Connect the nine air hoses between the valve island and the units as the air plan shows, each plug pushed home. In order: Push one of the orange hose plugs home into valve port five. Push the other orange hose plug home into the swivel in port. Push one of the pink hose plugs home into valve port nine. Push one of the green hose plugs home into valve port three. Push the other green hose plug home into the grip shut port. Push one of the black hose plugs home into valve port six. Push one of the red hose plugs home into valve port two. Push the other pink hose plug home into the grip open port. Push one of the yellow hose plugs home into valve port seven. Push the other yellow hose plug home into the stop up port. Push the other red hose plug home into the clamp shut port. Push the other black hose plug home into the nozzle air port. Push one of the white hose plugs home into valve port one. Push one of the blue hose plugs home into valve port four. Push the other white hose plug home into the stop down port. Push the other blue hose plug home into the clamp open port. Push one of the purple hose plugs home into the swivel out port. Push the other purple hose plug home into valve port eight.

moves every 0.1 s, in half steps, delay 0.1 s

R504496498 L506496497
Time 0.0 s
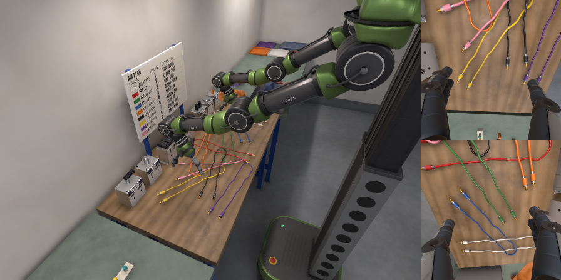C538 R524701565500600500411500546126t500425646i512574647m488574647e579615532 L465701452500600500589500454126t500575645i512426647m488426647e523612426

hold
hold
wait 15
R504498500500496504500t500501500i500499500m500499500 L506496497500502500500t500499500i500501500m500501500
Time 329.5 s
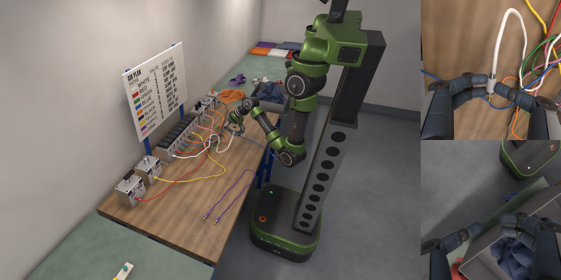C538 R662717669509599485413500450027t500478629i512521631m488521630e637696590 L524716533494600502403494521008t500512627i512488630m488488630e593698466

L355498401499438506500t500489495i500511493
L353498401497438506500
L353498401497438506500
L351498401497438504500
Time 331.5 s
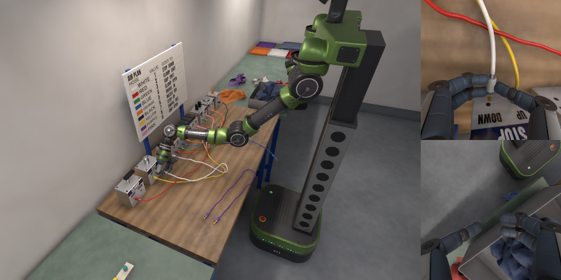C538 R662717669509599485413500450027t500478629i512521631m488521630e637696590 L430732472494599488453486413008t500513628i512488630m488488630e527674481

hold
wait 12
L493502505500498502500
L483504510
L479506513
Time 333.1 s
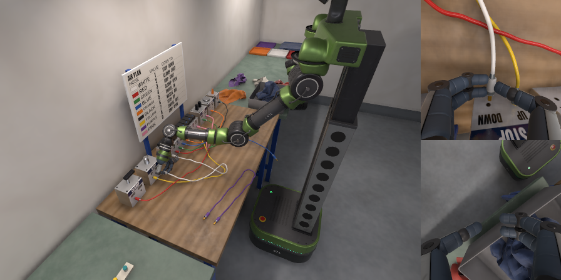C538 R662717669509599485413500450027t500478629i512521631m488521630e637696590 L430732473493599488454486412008t500513628i512488629m488488630e527674481

L481504510
L483502508
L485500508
L485498508
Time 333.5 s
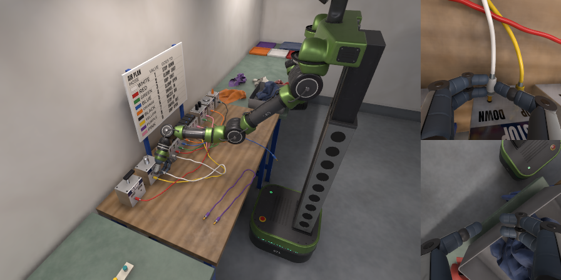C538 R662717669509599485413500450027t500478629i512521631m488521630e637696590 L427733474493599488454486412008t500513628i512488629m488488630e524670482

L485500508
L487498506
hold
hold
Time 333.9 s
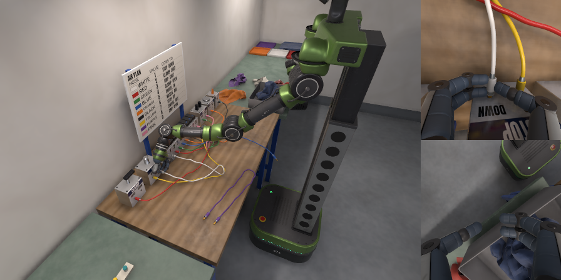C538 R662717669509599485413500450027t500478629i512521631m488521630e637696590 L425733475493599488454486412008t500513628i512488629m488488630e521667483

hold
hold
L502498500t500494496i500505497m500505497
L508498497t500501500i500501500m500501500
L515500492500498500500t500502500i500499500m500499500
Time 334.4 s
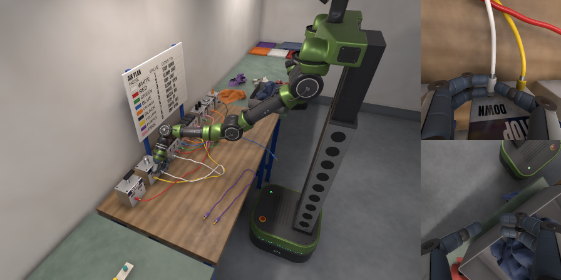C538 R662717669509599485413500450027t500478629i512521631m488521630e637696590 L424733476493599488454486412008t500513628i512488629m488488630e520667483

L521500489t500502500i500497500m500497500
L521500489t500502500
hold
Lm500499500
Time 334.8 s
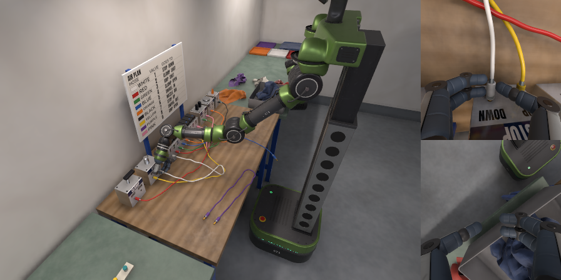C538 R662717669509599485413500450027t500478629i512521631m488521630e637696590 L427733475493599488455486412014t500516629i512486630m488486630e523670482

Li500498500m500498500
Lt500501500
Li500498501
Li500499501m500499501
